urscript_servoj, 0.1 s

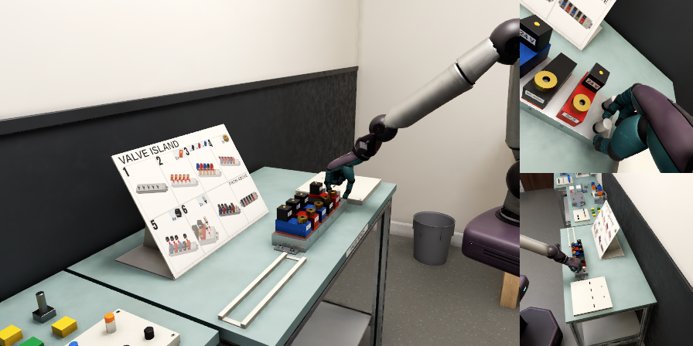R joints -61 18 -34 113 20 14 -8, 474 257 56, 1 2 -100, 92 39 2, 15, tips 15 25 124, 15 68 126, 6 43 71, -10 41 63, -22 40 58. Torso joints 549. Base. Camera -296 1109 472, 77 -56 -29, -60 -80 -3
servoj([-1.0699, 0.3220, -0.5917, 1.9758, 0.3518, 0.2449, -0.1449])
rq_move(214)
set_thumb([0.015, 0.025, 0.124])
set_index([0.015, 0.068, 0.126])
set_middle([0.006, 0.043, 0.071])
set_ring([-0.010, 0.041, 0.063])
set_little([-0.022, 0.040, 0.058])
set_torso([0.549])
set_base([0.000, 0.000, 0.0000])

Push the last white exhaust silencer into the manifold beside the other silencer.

servoj([-1.0751, 0.3189, -0.5983, 1.9727, 0.3471, 0.2514, -0.1410])
set_thumb([0.015, 0.026, 0.124])
set_middle([0.006, 0.043, 0.073])
set_ring([-0.010, 0.041, 0.066])
set_base([0.000, 0.000, 0.0005])
